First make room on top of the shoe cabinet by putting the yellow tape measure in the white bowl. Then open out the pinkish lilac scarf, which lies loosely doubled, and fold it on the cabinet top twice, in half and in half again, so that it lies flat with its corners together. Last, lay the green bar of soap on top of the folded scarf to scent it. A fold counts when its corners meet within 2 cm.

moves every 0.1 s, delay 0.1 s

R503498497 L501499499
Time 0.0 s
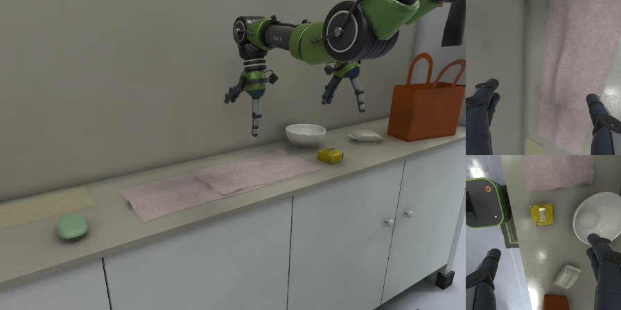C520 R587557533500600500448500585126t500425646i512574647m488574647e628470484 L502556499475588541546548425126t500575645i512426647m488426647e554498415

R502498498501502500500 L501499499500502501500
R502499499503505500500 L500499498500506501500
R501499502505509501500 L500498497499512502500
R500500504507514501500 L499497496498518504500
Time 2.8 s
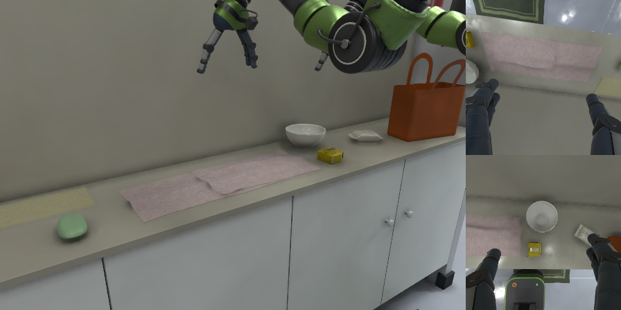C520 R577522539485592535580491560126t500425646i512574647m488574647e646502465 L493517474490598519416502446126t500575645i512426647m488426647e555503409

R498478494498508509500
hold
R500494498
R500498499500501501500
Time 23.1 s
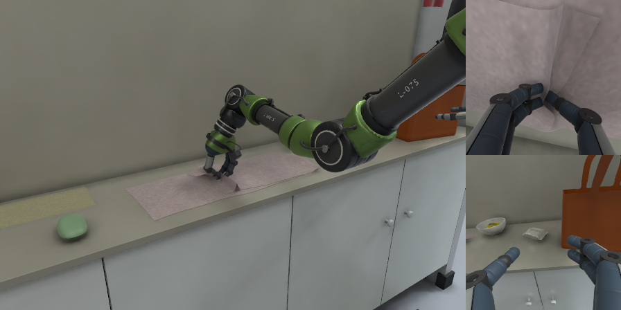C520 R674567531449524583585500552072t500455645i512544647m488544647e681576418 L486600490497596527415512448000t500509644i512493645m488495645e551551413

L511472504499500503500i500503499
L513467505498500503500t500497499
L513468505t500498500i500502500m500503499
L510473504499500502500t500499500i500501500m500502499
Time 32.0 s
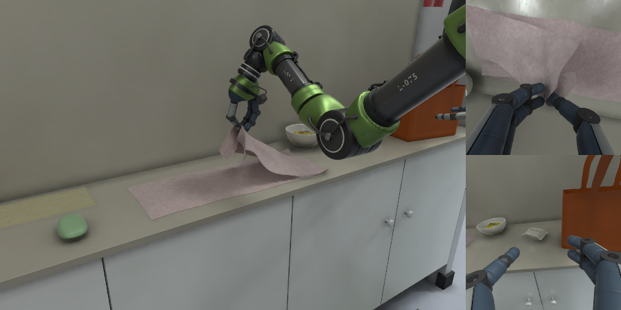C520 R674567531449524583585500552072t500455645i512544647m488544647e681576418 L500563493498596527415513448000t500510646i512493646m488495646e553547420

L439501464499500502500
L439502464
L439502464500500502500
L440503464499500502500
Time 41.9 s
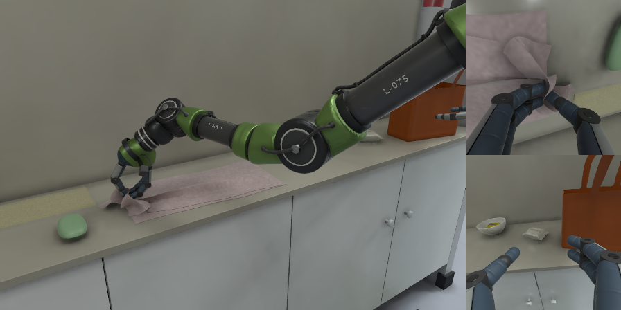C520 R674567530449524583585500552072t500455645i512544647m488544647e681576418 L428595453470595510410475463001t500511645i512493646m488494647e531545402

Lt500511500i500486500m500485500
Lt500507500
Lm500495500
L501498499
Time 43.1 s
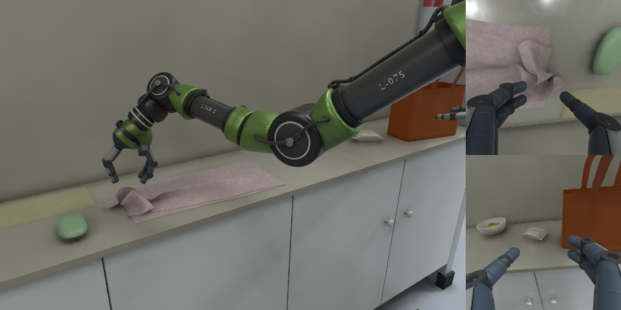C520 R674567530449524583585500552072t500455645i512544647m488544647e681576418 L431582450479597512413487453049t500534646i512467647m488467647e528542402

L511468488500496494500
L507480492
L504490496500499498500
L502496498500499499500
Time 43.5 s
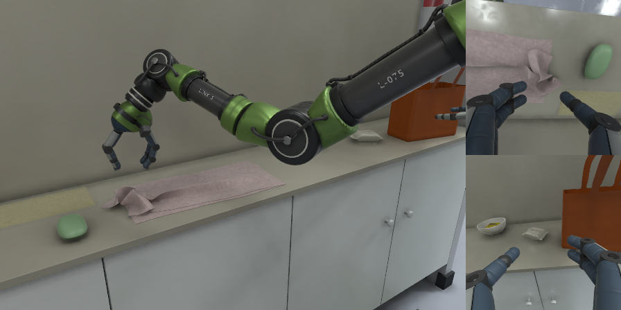C520 R674567530449524583585500552072t500455645i512544647m488544647e681576418 L434572446485598511415492449049t500534646i512467647m488467647e526541402

hold
hold
hold
L500498501501501500500t500508500i500492500m500492500
L499497502503502499500t500517500i500484500m500483500
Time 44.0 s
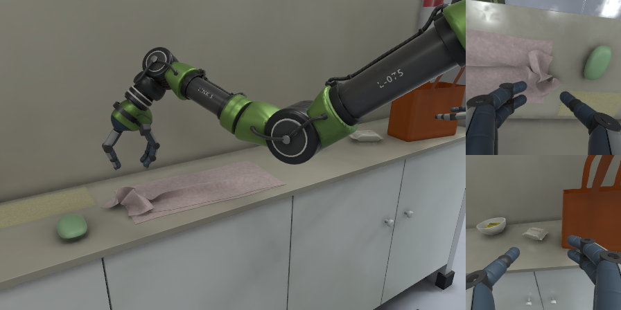C520 R674567530449524583585500552072t500455645i512544647m488544647e681576418 L434571446485598511415493448050t500534646i512467647m488467647e526541402

L498494504506504498500t500524500i500476500m500476500
L496492505508505497500t500525500i500475500m500475500
L495491506510507496500m500482499
L495490507511507496500
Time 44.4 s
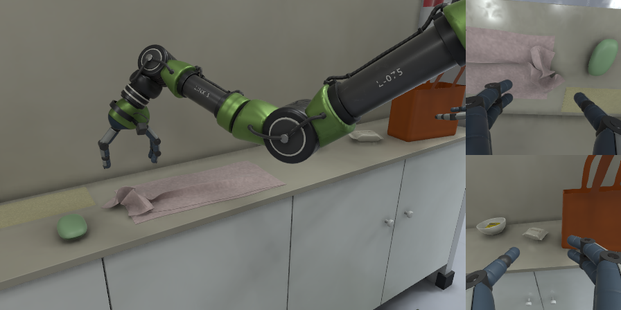C520 R674567530449524583585500552072t500455645i512544647m488544647e681576418 L433570448488598518413498451100t500559646i512442647m488442648e525540401

L495489507511508496500
L495489507511507495500
L495490507511508495500
L495490508512507495500
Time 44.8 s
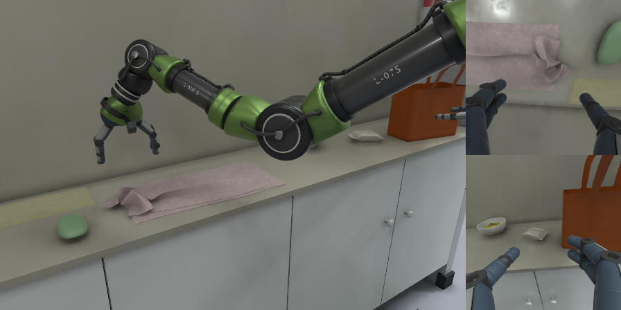C520 R674567530449524583585500552072t500455645i512544647m488544647e681576418 L431567451495595530409509460111t500565646i512437647m488436647e522538399

L495490507512507496500
L496490507511507496500
L497492506509506497500
L498493504506504498500
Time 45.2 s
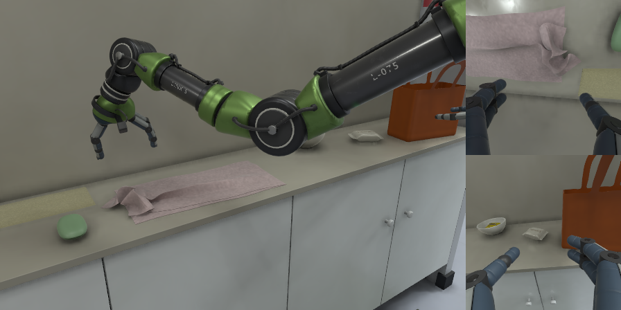C520 R673567530449524583585500552072t500455645i512544647m488544647e681576418 L430564454503591542407518469112t500565646i512437647m488436647e518535397

L499496503504502499500
hold
L501498500
L501498499
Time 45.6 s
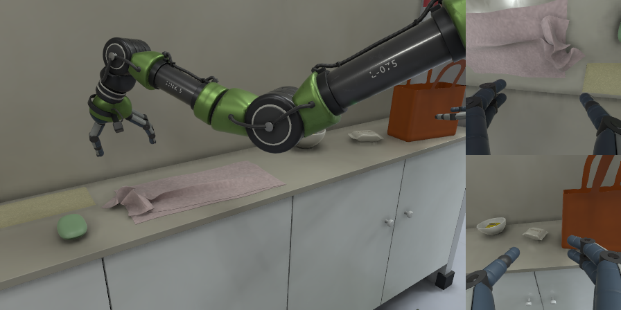C520 R673567530449524583585500552072t500455645i512544647m488544647e681576418 L429563455506589546406521472112t500565646i512437647m488436647e516533396

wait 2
R501501500 L501501499
R501507500e500507501 L501507499e499506501
R501516499e500516501 L501515499e499515501
R501525499e500524500 L502524499e499523501
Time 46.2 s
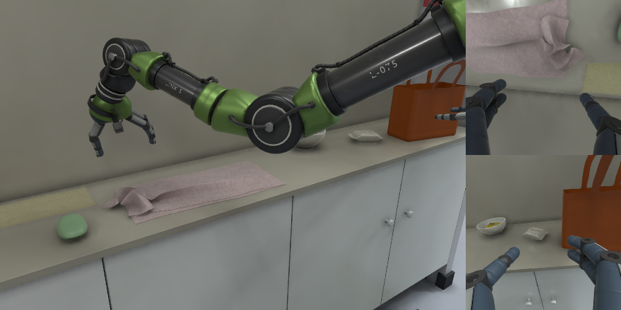C520 R673567530449524583585500552072t500455645i512544647m488544647e681576418 L429563455506589546406520472112t500565646i512437647m488436647e516534396

R501532499e500527499 L501531500e500527500
R501531500e500527500 L501531500e500527500
R501530500e500527500 L501530500e500527500
R501527500e500527501 L502526499e499526500
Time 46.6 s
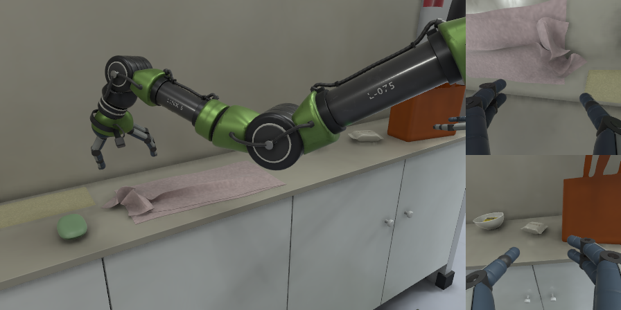C520 R673577530449524583585500552072t500455645i512544647m488544647e681584418 L429573455506589546406521472112t500565646i512437647m488436647e517542396

R501526499e500527501 L502525499e499526501
R501526499e500527501 L501524499e499525501
R501526499e500527501 L501525499e499525501
R501522500e501527502 L501521499e498524501
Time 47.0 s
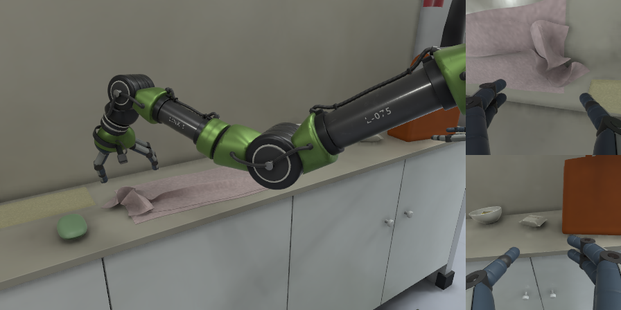C520 R673586530449524583585500552072t500455645i512544647m488544647e681593418 L429582455506589546406521472112t500565646i512437647m488436647e517551396

R501515500e501522502 L501514499e498519501
hold
L501501500
hold
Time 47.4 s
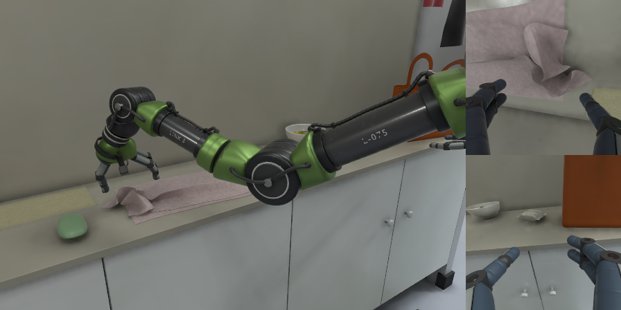C520 R673592531449524583585500552072t500455645i512544647m488544647e681600418 L429588455506589546406521472112t500565646i512437647m488436647e516558396

hold
L501504499500501500500
L501508499
L501514499
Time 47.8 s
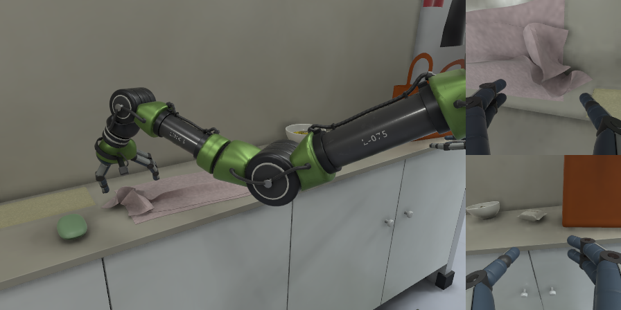C520 R674592530449524583585500552072t500455645i512544647m488544647e681601418 L429588455506589546406520473112t500565646i512437647m488436647e516558396

L501518499
R501500499 L502518499
L502517500
L501513500500500500500
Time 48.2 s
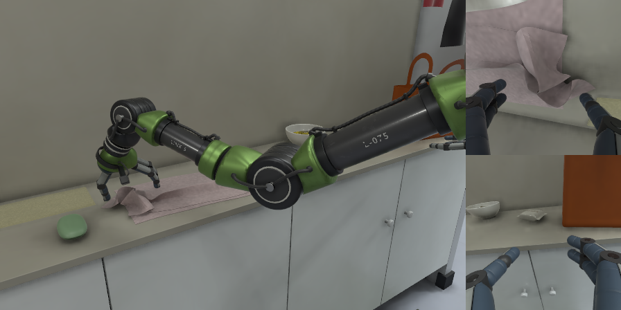C520 R673592530449524583585500552072t500455645i512544647m488544647e681601418 L429594455506589546406521473112t500565646i512437647m488436647e517560396

L501511500
L501508499
L501505499
L501504499
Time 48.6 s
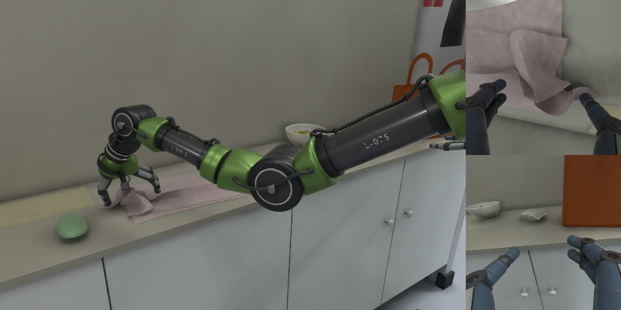C520 R674592530449524583585500552072t500455645i512544647m488544647e681601418 L429597455506589546406521473111t500565646i512437647m488436647e518561395

hold
hold
L500503501t500501499
L499503504
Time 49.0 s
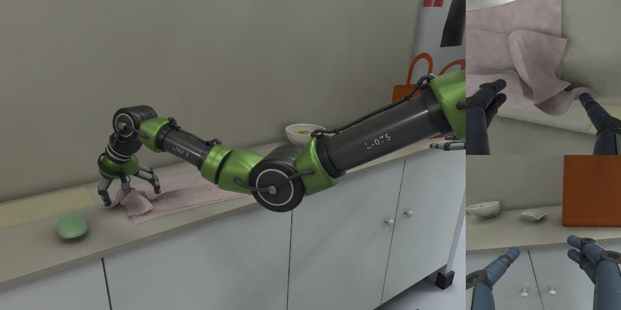C520 R674592530449524583585500552072t500455645i512544647m488544647e681601418 L429598455505589546406520473111t500564646i512437647m488436647e518561395

L496502509
L494502513
L493502515
L493501517
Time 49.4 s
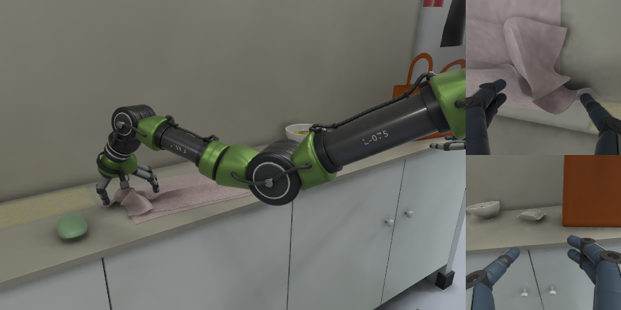C520 R674592530449524583585500552072t500455645i512544647m488544647e681601418 L427598458505589545406520473112t500565645i512437647m488436647e517558397

L493501518
L494501518
L494501518t500500501
L495501518t500499501
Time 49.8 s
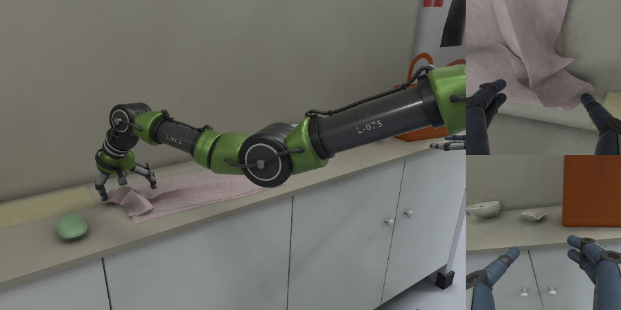C520 R674592530449524583585500552072t500455645i512544647m488544647e681601418 L425598463506589545406520473112t500566645i512437647m488436647e514551400

L496501519
L497502518
L498502515
L499502510t500498501
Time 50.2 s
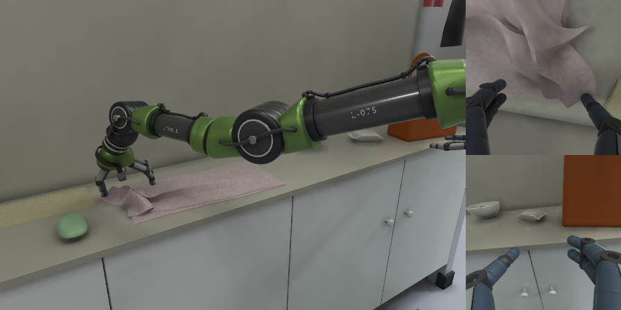C520 R674592530449524583585500552072t500455645i512544647m488544647e681601418 L422598469505589545406520473113t500566645i512437647m488436647e511542404

L501502506
hold
hold
hold
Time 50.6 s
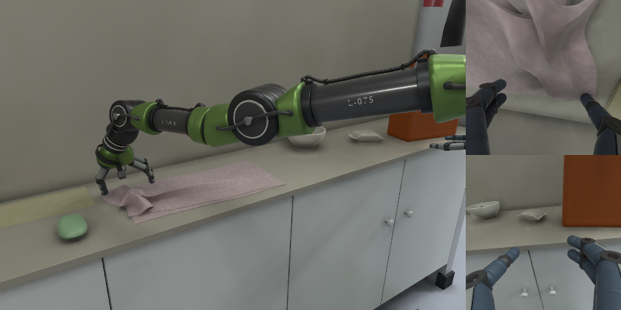C520 R674592530449524583585500552072t500455645i512544647m488544647e681601418 L422598471505589545406520472112t500566646i512437647m488436647e509534407

hold
hold
Lt500498500
hold
hold
hold
Lt500498501
hold
hold
hold
Lt500497501
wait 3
L504495498
L506488496
L508478491500500498500
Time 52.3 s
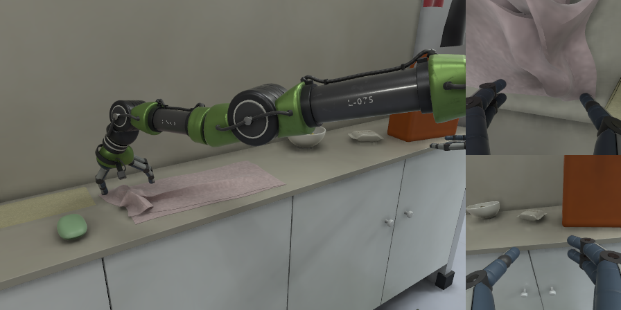C520 R674592530449524583585500552072t500455645i512544647m488544647e681601418 L422598471505589545406520472111t500565646i512437647m488436647e509534407

L513469483499499499500t500501500
L522470471497497498500t500502499
L531477460495496497500
L538485453493494497500
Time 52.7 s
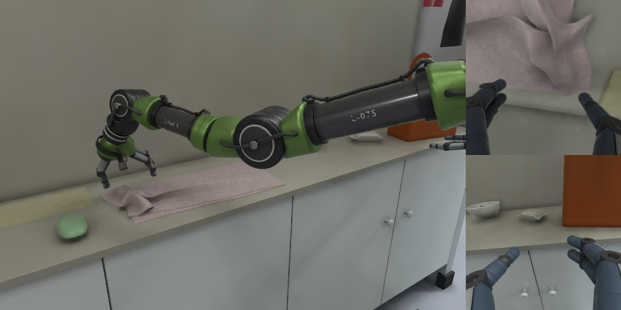C520 R673592530449524583585500552072t500455645i512544647m488544647e681601418 L425590467506589544406520471110t500564646i512437647m488436647e513546404

L541492450492494497500
L541501455494495497500
L538508462496497497500
L531512472
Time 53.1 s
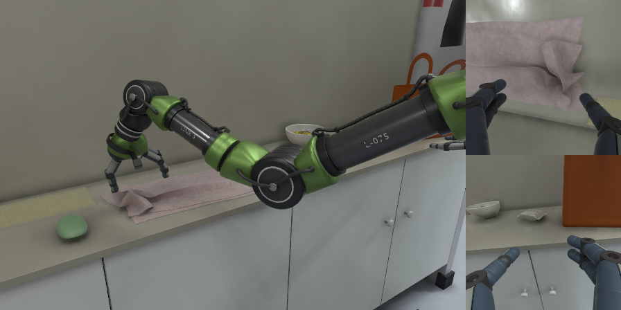C520 R674592530449524583585500552072t500455645i512544647m488544647e681601418 L437587452505592538409520464111t500565645i512437647m488436647e521563397

L523511481
L513508489499500499500
hold
hold
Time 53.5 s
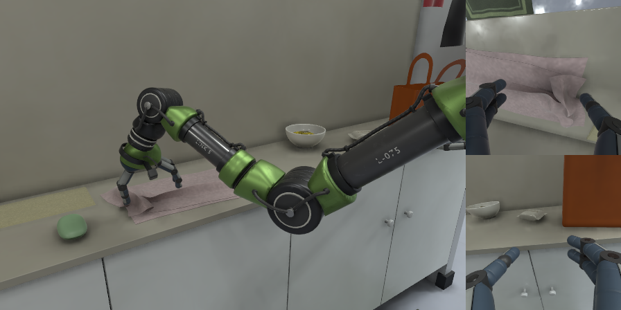C520 R674592530449524583585500552072t500455645i512544647m488544647e681601418 L445590444506593537410521462111t500565645i512437647m488436647e527571393

hold
L502504499
L503508499
L503513499
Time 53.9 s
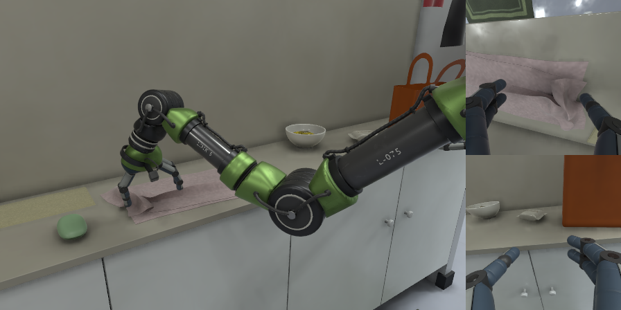C520 R674592530449524583585500552072t500455645i512544647m488544647e681601418 L446591444507593536410521462111t500565645i512437647m488436647e527572393

L503515498
L502514498
L501511499
L499507498
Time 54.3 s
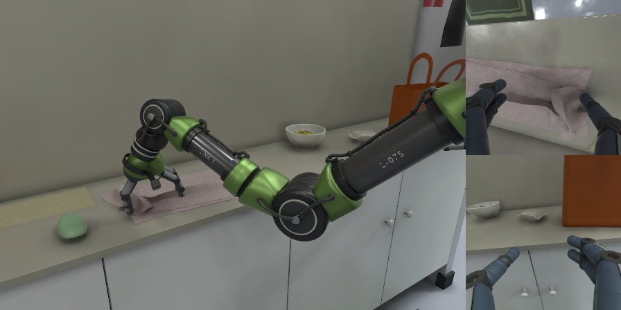C520 R674592530449524583585500552072t500455645i512544647m488544647e681601418 L446596443507593536410521462111t500565645i512437647m488436647e529574392

L498505497
L495503495
L493502493
L493502490t500501500
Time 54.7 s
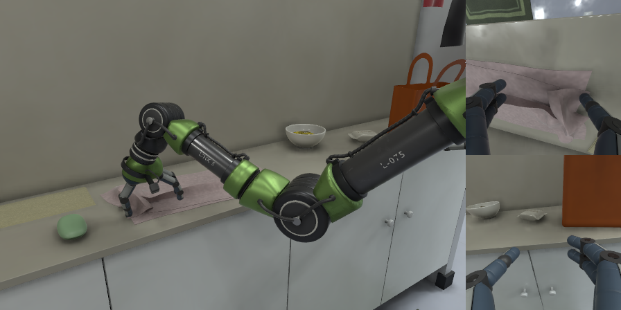C520 R674592530449524583585500552072t500455645i512544647m488544647e681601418 L445597443506593536410521462111t500564645i512437647m488436647e529574391

L495502488
L498502486t500502500
L502502484
L504502483
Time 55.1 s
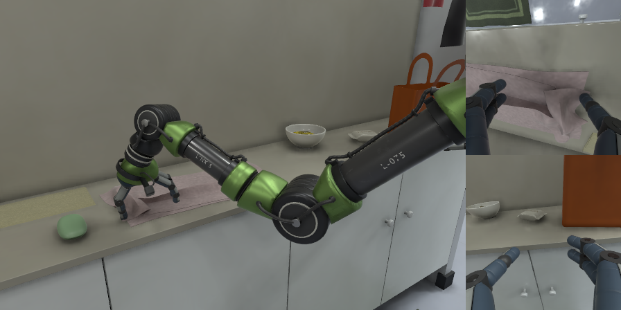C520 R674592530449524583585500552072t500455645i512544647m488544647e681601418 L443597439506593536410520462111t500565645i512437647m488436647e528574390

L505502483
L505502485
L504502487
hold
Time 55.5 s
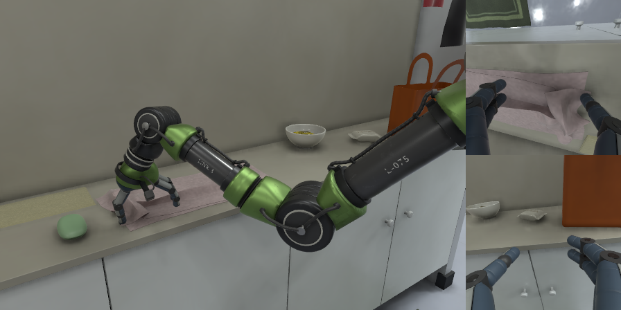C520 R674592530449524583585500552072t500455645i512544647m488544647e681601418 L445597434505593536410520462112t500566645i512437647m488436647e529576387

hold
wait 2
L501501498
hold
L499501497
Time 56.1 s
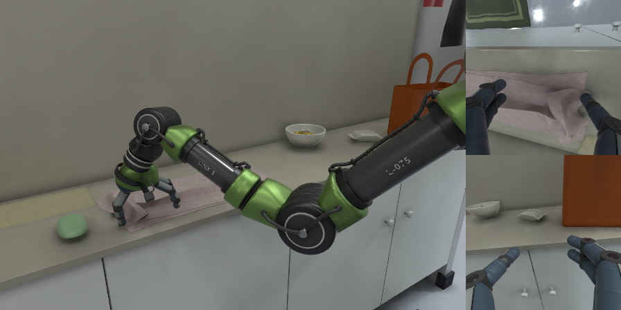C520 R674592530449524583585500552072t500455645i512544647m488544647e681601418 L445597433506593536410520462112t500566645i512437647m488436647e530577386

L497501496
L495501494t500499500
L493501492
L493501492
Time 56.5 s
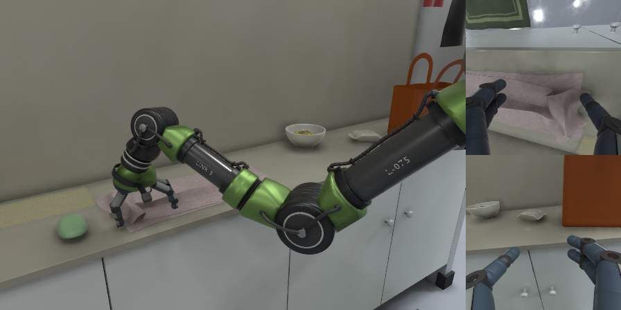C520 R674592530449524583585500552072t500455645i512544647m488544647e681601418 L444597432506593536410520462111t500565646i512437647m488436647e529576386

L493500493t500501500
L496500495
Lt500502500
hold
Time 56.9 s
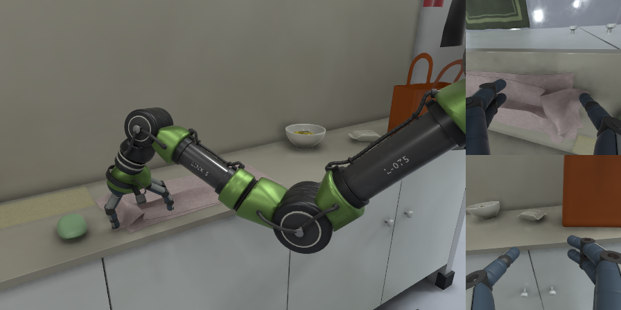C520 R674592530449524583585500552072t500455645i512544647m488544647e681601418 L441597430506593536410521462111t500564646i512437647m488436647e527575385

Lt500502500
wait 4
L501501497
L502501495
L503501491
L505501489
